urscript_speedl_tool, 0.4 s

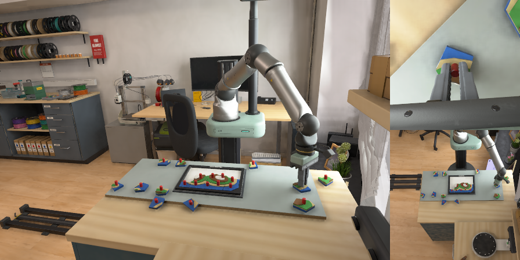R 371 502 826, 0 100 0, -79 0 -62, 10. Base. Camera 544, -2 31 95, 100 6 0

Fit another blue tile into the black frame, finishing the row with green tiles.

speedl(in_tool([-0.018, 0.015, -0.096, 0.00, -0.01, 0.10]), a=5)
rq_move(255)
set_base([0.000, 0.000, 0.000])
